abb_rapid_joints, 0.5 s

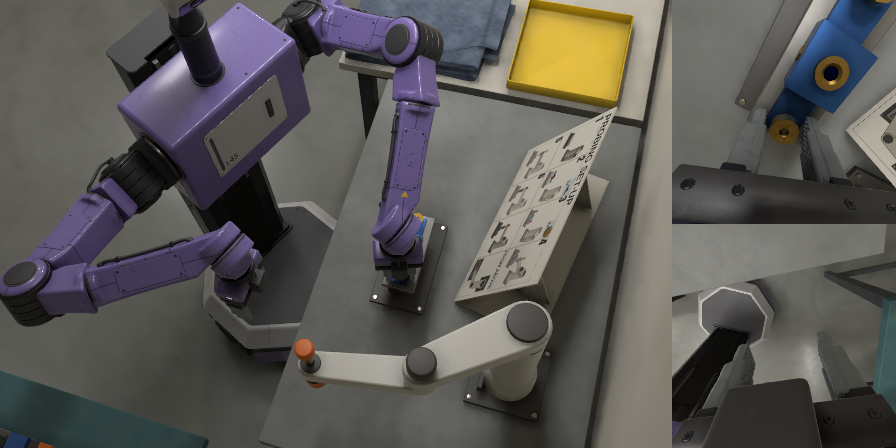R joints 140 68 58 131 -31 -111 69, 369 -240 1050, 0 0 -100, 42 -91 0, 68. L joints 117 9 52 86 -37 -74 36, 511 19 917, 0 0 -100, 71 71 0, 37. Torso joints 736. Base. Camera 950 -423 2361, -38 27 -89, 73 68 -10
T_ROB_R: MoveAbsJ [139.6,68.5,58.5,130.6,-31.4,-111.0,68.7], vmax, fine, tool0;
T_ROB_R: g_MoveTo 67.5;
T_ROB_L: MoveAbsJ [116.8,9.2,52.2,86.4,-37.4,-73.8,35.6], vmax, fine, tool0;
T_ROB_L: g_MoveTo 37.3;
Set_torso [736.4];
Set_base [0.0,0.0,0.0];

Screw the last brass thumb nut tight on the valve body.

T_ROB_R: MoveAbsJ [139.5,68.4,58.5,130.5,-31.3,-111.0,68.7], vmax, fine, tool0;
T_ROB_L: MoveAbsJ [123.4,3.1,42.8,86.0,-26.9,-66.6,77.1], vmax, fine, tool0;
